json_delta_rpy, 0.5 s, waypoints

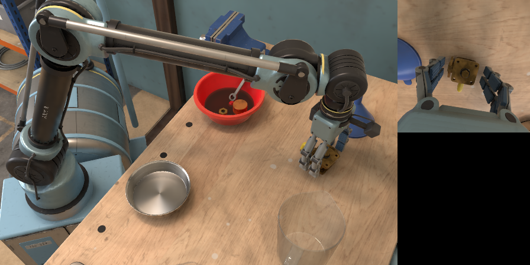R 531 715 912, -1 0 -100, 52 -85 0, 93. Camera 1053 351 1701, -65 9 -76, 22 97 -7

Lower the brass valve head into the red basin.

{"arm": {"position": {"x": -0.6, "y": -0.4, "z": 0.0}, "rotation": {"roll": -0.2, "pitch": -0.4, "yaw": 0.0}, "grip": 0.19}}
